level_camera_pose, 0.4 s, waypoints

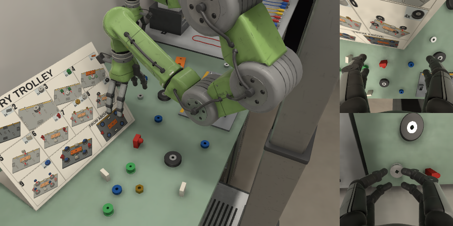R -150 726 1236, 0 100 0, -45 0 -89, 28, tips 18 -26 145, 18 18 144, -18 18 144, -18 -18 144. L -128 648 742, 0 100 0, 45 0 89, 126, tips 18 74 147, 18 -74 147, -18 -74 147, -18 74 147. Base. Camera 785, 0 69 72, 100 0 0
R462682559500600500455500411028t500500500i500500500m500500500r500500500 L468662435500600500545500589126t500500500i500500500m500500500r500500500 B500500500

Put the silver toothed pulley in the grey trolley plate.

R463690558500600501445500417032t500502501i500503502m500503502r500497503
